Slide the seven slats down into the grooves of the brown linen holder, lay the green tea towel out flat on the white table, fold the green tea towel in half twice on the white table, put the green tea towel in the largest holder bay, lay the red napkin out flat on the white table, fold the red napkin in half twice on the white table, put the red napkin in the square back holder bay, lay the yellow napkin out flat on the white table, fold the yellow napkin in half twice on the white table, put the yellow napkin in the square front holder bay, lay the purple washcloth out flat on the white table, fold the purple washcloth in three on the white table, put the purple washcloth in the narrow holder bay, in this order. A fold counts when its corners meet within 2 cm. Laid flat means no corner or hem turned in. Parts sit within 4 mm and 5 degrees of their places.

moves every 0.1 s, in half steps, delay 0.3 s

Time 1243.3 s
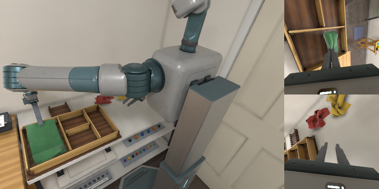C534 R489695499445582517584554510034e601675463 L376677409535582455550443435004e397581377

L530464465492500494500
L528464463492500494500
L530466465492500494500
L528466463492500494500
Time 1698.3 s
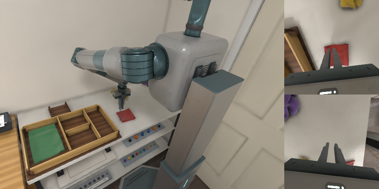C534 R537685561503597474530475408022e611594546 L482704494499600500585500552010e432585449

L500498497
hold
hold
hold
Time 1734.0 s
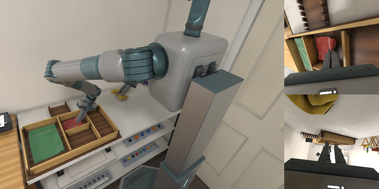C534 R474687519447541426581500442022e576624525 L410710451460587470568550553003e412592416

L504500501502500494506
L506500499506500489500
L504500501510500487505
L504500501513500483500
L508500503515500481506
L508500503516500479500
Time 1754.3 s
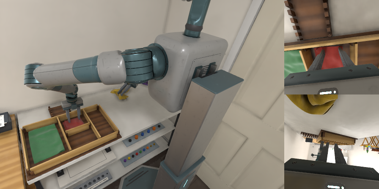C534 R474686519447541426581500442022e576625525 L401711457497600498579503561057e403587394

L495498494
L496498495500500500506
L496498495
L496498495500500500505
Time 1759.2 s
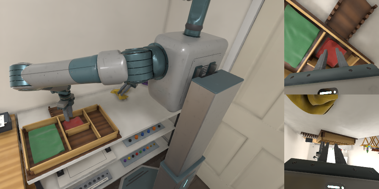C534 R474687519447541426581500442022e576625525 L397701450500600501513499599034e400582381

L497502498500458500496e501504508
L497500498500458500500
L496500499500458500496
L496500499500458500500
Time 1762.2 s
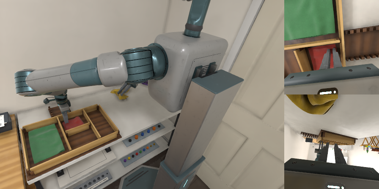C534 R474686519447541426581500442022e576625525 L391709449500600501439499579011e402589382

L496506495
L496502492e501498508
L494500488e499496504
L495496486e499496502
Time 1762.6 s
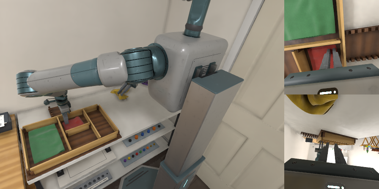C534 R474687519447541426581500442022e576625525 L391711449500600501439499579011e402590383

L494496485e498500499
L496496489e500502500
L494498491e502504501
L496498492e500504503
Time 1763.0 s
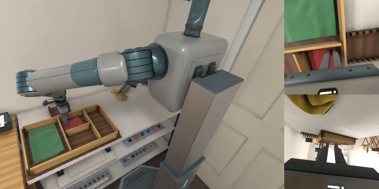C534 R474687519447541426581500442022e576625525 L389712447500600501439499579011e402589382

L495496494e500504503
L495496494
L496496495
L496498495
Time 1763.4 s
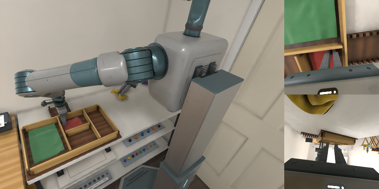C534 R474687519447541426581500442022e576625525 L388712446500600501439499579011e402589381

L496498495
L496496495
hold
L501492496
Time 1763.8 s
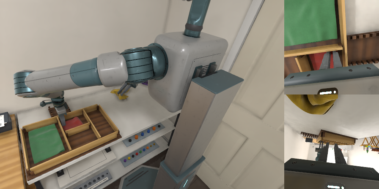C534 R474686519447541426581500442022e576625525 L387712445500600501439499579011e402589380

L501488498
L503482500
L504478501
L509476502
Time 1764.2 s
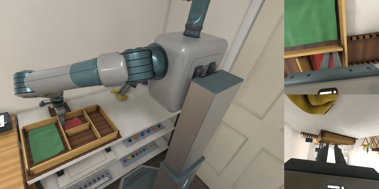C534 R474687519447541426581500442022e576625525 L386711444500600501439499579011e402589380

L512476504
L520474507
L524472511
L524472511
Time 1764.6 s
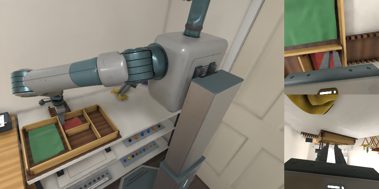C534 R474686519447541426581500442022e576625525 L387708445499600501439499579011e401587379

L524472511
L520478507
L515484507
L509490504
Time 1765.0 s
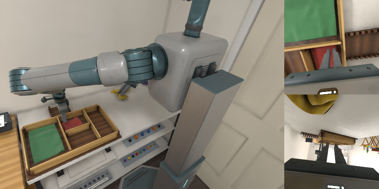C534 R474687519447541426581500442022e576625525 L390704447499600501439499579011e401585378

L506494502
hold
hold
L507494500
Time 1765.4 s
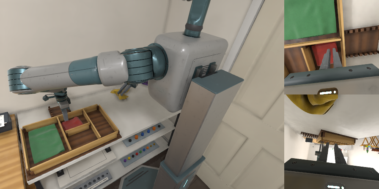C534 R474686519447541426581500442022e576625525 L392702448499600501439499579011e400584378

L513490503
L525482507499502502500
L534476511
L540472513
L545470514498500499505
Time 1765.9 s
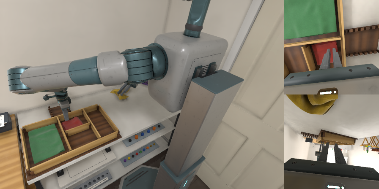C534 R474686519447541426581500442022e576625525 L393701448500600501439499579011e400584378

L549470515e498488519
L552472517498500499503
L557476521
L561480522500500500507
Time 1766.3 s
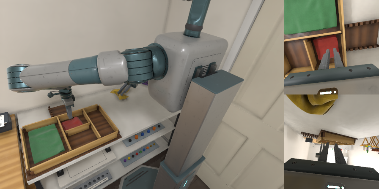C534 R474687519447541426581500442022e576625525 L399697450499600500440499580016e400582379

L566484525
L566486525500500500506
L563486526
L560486523
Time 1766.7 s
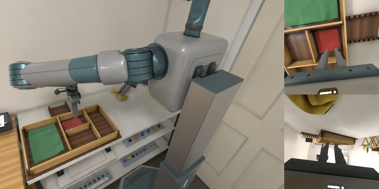C534 R474687519447541426581500442022e576625525 L409693454499600500440500580026e399581381

L551488519
L536492512
L521494506e503498520
L510496503500500500505
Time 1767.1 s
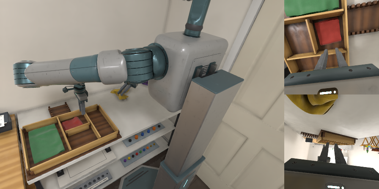C534 R474687519447541426581500442022e576625525 L419691459499600500439500580032e400582386

hold
L503498500500500500497
hold
hold
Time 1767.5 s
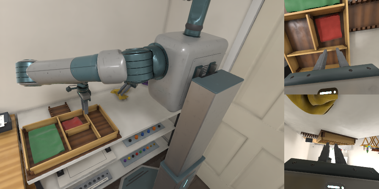C534 R474686519447541426581500442022e576625525 L422690460499600500439500580037e400581389

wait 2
R509496504504500498500 L510496507502498501500
R516494512510500497500 L518494516504496501500
R529492525518498493500 L533490530507494500500
R542492534524496488500 L546488542510490500500
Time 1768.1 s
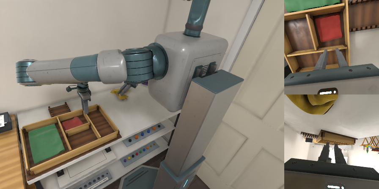C534 R474686519447541426581500442022e576625525 L422690460499600500439500580034e400581389

R551488542529496485500 L556486552513488500500
R556488548533496483500 L559486558513488500500
R560486551535496484500 L561486559513488500500
R558486549536496482500e546450542 L562484560513486500500e515514547
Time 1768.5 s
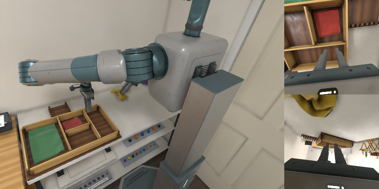C534 R479686523450551430582502443022e581623528 L427689465499600504436496577034e401582391

R555488547536496482500 L561484562514486501500e515514549
R550492543537496485503 L560484563514486501500
R544496538538494486500 L554488564516486502500
R537500534541494489503 L549490568516486502500
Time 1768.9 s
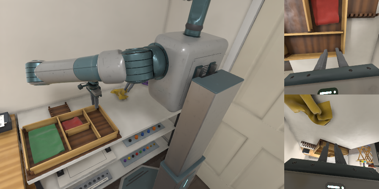C534 R488684532457569442584505445022e591616535 L437687476498599511430491571034e403585397

R532504527541494489500 L543494573516486502500
R531504526543496490500 L537496576518486503500
R528506526542496492500 L536498578518486503500
R528504526542496492505 L536496578519486505500
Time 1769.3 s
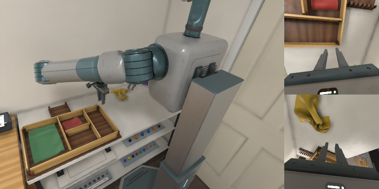C534 R495684539465584458586511450028e598609540 L446685487496598519425484564034e406588405

R528502526542496492500 L533496575519486505500
R526502525539496492500 L532498570518486503500e533524545
R520500520530496493500 L528498556514488501500
R515500514522498494500 L518498542512492501500
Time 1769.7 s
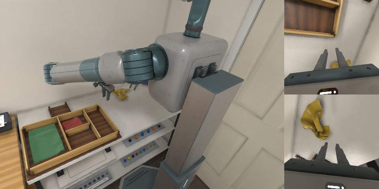C534 R499685544470593479588519456033e602605542 L451685501492596528420477556034e411593413

L510498523
R504498501506500499500
hold
hold
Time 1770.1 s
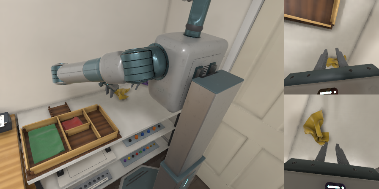C534 R503685547473596494589522460033e604602543 L455685510489593534417472549034e416596420

hold
hold
R500498497
L498498496
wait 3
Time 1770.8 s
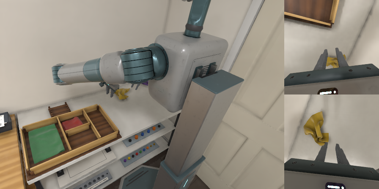C534 R503685548473596496589523461033e605602543 L456685511488593536417471548034e416597420

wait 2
R501496498
Re495500506 Le499504504
Re495506506 Le496508505
Re497512508 Le495512504
Re497518508 Le495514504
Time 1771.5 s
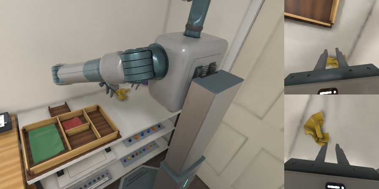C534 R503685548473596496589523461033e604602543 L455685511488593536417471548034e416597420

R500496497e497520508 Le492516504
Re498522509 L501496498e492518504
Re498524509 L501496498e492520504
Re498528509 Le492522504
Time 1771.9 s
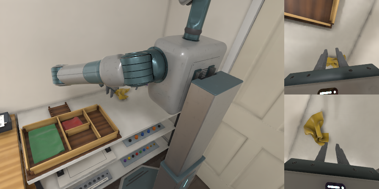C534 R503685548473596496589523461033e605604544 L455685511489593536417471548034e415599420

Re498530509 L500496497e491522506
Re497530510 Le491524506
Re497530510 Le491524506
Re497530510 Le492524504
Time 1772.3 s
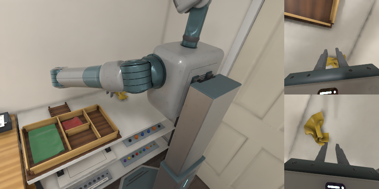C534 R503685548473596496589523461033e606608546 L456685511488593536417471548034e414602420

Re496530509 Le494524505
Re496530509 Le494524505
Re496532509 Le494524505
Re496532509 Le494524505
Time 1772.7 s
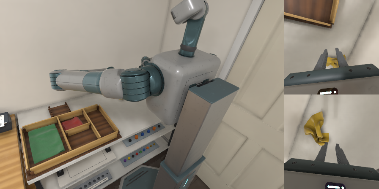C534 R503685548473596496589523461033e606612547 L456685511489593536417471548034e412606421

Re494532508 Le494524505
Re494530508 Le495524506
Re494530508 Le496522505
Re492526507 L500500497e496522505
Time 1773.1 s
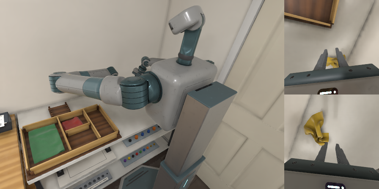C534 R503685548473596496589523461033e606617549 L455685511488593536417471548034e410610421

Re494522505 Le498518503
R500500497e494520505 Le499516504
Re493518502
Re493516502 Le499512504
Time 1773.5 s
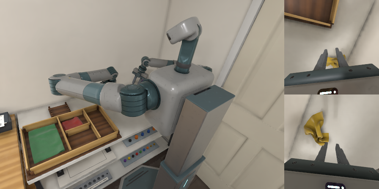C534 R503685548473596496589523461033e606622550 L455685511488593536417471548034e409613421

L501500498
hold
hold
hold
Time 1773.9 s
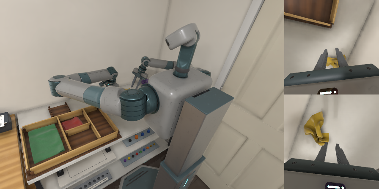C534 R503685548473596496589523461033e606625551 L455685511488593536417471548034e409615422

R500500503500504500500 L498502506500494500500
R500502507500510500500 L496504515500488497500
R499504514498522499500 L493508532499480494500
R499506522497530498500 L492510547499472492500
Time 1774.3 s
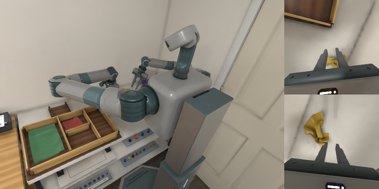C534 R503685548473596496589523461033e606625551 L456685511488593536417471548034e409616422

R497506528495538496500 L491512558498466489500
R497506530495540496500 L490514563498462489500
R497506533495542496500 L489514564498460489500
R497506533495544496500 L489514564500460490500
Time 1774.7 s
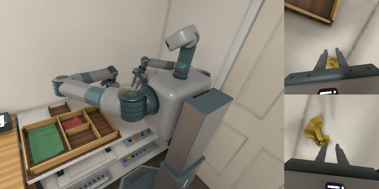C534 R503686551474597498584522450033e606626551 L454687517487593534411474538034e411617425

R496506532495544496500 L489514564500460490500
R497508530497544498500 L489516564498460489500
R497508530497542498500 L489514564498460489500
R499508532497542498500 L489514564500460490500
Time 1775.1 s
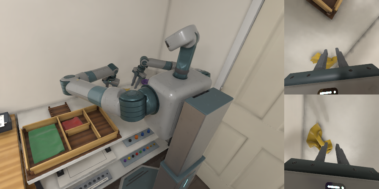C534 R502687556476597501571519432033e604627551 L452689527487595530404480519034e417620434

R497506530495544496500 L491516561500464490500
R497504530495544496500 L493518558502466491500
R495504529495544496500 L496522555502470491500
R497504530495542496500 L500526553502472494500
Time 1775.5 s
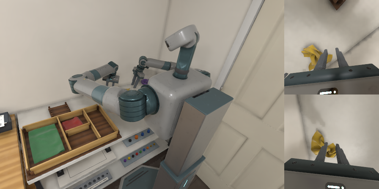C534 R502689562478598505550515414033e601628551 L450692540487596525401488494034e424623443

R497506530495542496500 L501526551502476494500
R497506530497542498500 L502526550502476494500
R497506530497544498500 L502526550502476494500
R497506530496544495500 L502528550504476495500
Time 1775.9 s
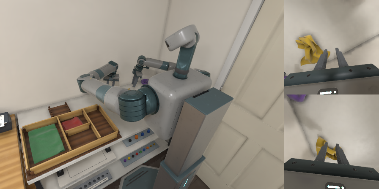C534 R501690568482598506527511404033e598629550 L449696549487597522403493476034e433625451

R497506530495544496500 L502528547504478495500
R494508528495542496500 L503526542504480495500
R491512526497544498500e466502499 L502520534502482497500
R487514523497544498500 L502512524501488498500e556494532
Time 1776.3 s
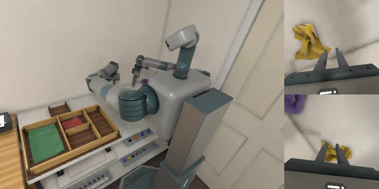C534 R501692574486599508502508400033e594629550 L450701559488597521407497463034e443627458

R484516521497544498500 L500506513501492498500
R484518518496542499500
R484520518496542499500
R483520519496542499500
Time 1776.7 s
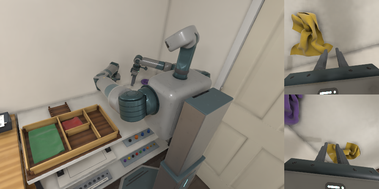C534 R499694578489599508476505403033e589630550 L450705565488597521411499454034e453628465

R483520519496544499500
R481520518497544498500
R482518517497542498500
R483518515498538499500
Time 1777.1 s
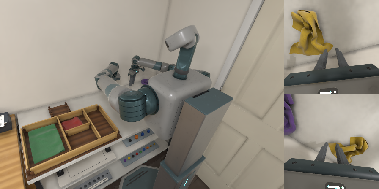C534 R496698582492599507453503412033e583631549 L450705565489597521412500453034e455627466

R487514513497532500500
R491510508500524500500
R495504504500514500500
hold
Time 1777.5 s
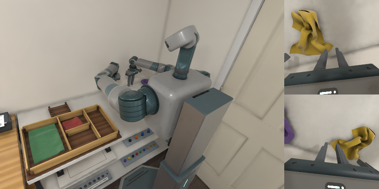C534 R493701585495600506433501425033e576633547 L450705565489597521412500453034e455627466

hold
hold
hold
hold
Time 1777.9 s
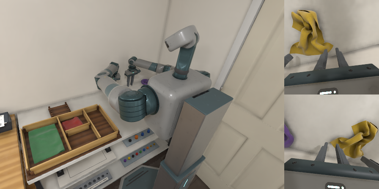C534 R493703586495600506427501431033e573633546 L450705565489597521412500453034e455627466

L499496494
L500496493
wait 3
R500502497 L501500496
R498508499 L501506496
R497518498 L502512497
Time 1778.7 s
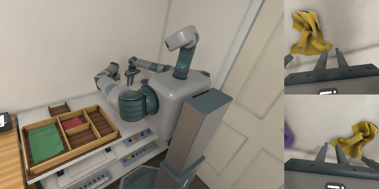C534 R493703586495600506427501431033e573633546 L450705565489597521412500453034e454627465

R497526498 L501518498
R498532496499500502500 L503522500
R498532496 L502522497
R498528496 L501520496
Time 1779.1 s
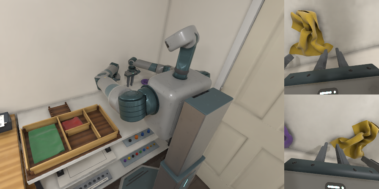C534 R492705586495600506427501431033e572634546 L450707565489597521412500453034e455627466

R498524496 L501518496
R500520497 L501516496
R500518497 L501514496
R500516497 L501514496
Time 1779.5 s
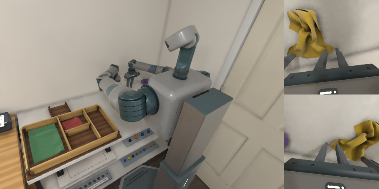C534 R492710586495600505427500431033e572637544 L450711565489597521412500453034e457629466

R500514497 L501512496
R501510498 L501508496
R501506498
hold
